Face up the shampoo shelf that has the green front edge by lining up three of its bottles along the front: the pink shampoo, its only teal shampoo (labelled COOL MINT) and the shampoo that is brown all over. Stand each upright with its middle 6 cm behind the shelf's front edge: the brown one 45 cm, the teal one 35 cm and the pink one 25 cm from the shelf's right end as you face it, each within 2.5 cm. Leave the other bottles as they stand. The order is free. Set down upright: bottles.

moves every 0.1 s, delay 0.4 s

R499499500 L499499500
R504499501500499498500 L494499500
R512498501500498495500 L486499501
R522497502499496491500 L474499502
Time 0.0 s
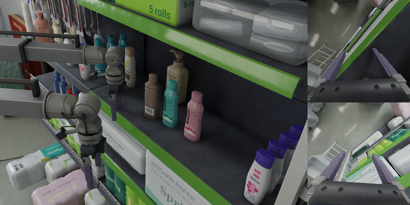C533 R463671412500600500509500600080e438608414 L471671496500600500509500600080e446608498

R532496504499494487500 L463498504
R537494506499493484500 L456498505
R539491508500493483500 L453499505
R540489510500493483500 L455499505
R540487511501493483500 L461499504
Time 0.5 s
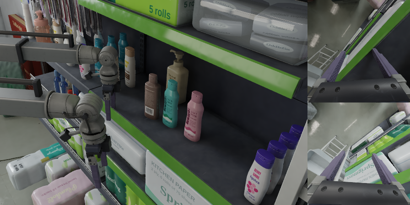C533 R475670413515599500502500600080e440608415 L459671497500600500509500600080e436608499

R538485513501493483500 L469499503
R537483515501493483500 L478499502
R536481518502493483500 L487499501
R534479519503493483500 L494499500
R532477521503493483500 L498499500
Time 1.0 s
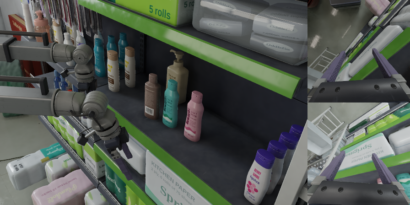C533 R494665418541591505490500599080e443608417 L439671499500600500509500600080e414608501

R531475523503492483500
R528473524504492483500
R526471523504493483500
R524470523505493484500
R523469524506493484500
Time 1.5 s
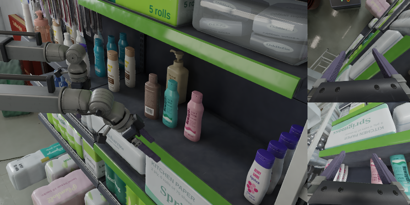C533 R514654431567572518474500597080e447608421 L436671499500600500509500600080e411608501

R520467524506493484500
R517466524506493484500
R514466523506493485500
R511468522506493486500
R507473518505495489500
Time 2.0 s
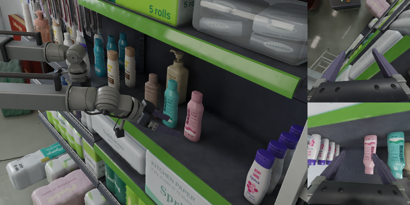C533 R526640443581550532463500593080e450608423 L436671499500600500509500600080e411608501

R504480513504496492500
R502487507502498495500
R500493502501499498500
hold
hold
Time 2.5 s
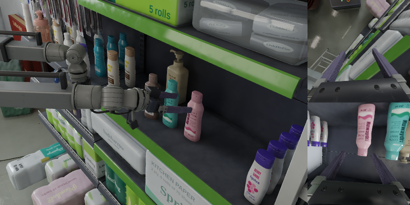C533 R532626453585528544454500589080e453608426 L436671499500600500509500600080e411608501

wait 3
R498498500 L498499500
hold
hold
R499498500500500500500
R499501500 L499501500
R499507500e500508500 L499507500e500508500
R499514500e500516500 L499515500e500516500
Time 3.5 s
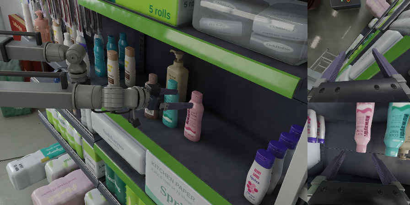C533 R532625454585526545453500588080e453608426 L436671499500600500509500600080e411608501

R499522500e500521500 L499522500e500521500
R499527500e500522500 L499527500e500522500
R499527500e501523501 L499528500e500523500
R499524500e500522500 L499527500e500522500
R498522500e500522500 L499527500e500522500
R498523500e500522500 L499528500e500522500
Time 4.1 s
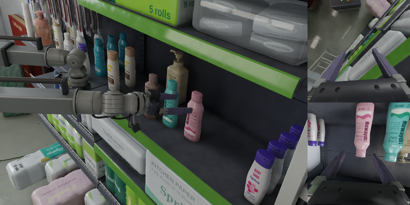C533 R532634454585527545453500588080e453617426 L436680499500600500509500600080e411617501

R499521500e500522500 L499525500e500522500
R499515500e499520500 L499519500e500520500
R499507500e499511500 L500510500e500511500
hold
hold
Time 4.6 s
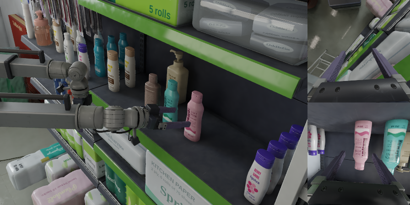C533 R531646454585527545453500588080e453629426 L436691499500600500509500600080e411629501

hold
hold
R505498505
R512498510
R520499516 L499499500
